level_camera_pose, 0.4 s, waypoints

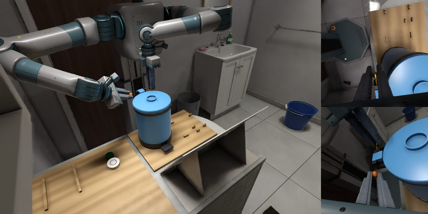R -176 412 726, 36 54 76, 41 64 -65, 13. L -67 408 800, 0 100 0, 53 0 -85, 12. Base. Camera 655, -3 56 83, 100 5 0
R456603431536554576541564435013 L483602450500600500553500415012 B500500500

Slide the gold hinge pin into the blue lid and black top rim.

R456603431536554576541564435000 L481602448500600500553500415000
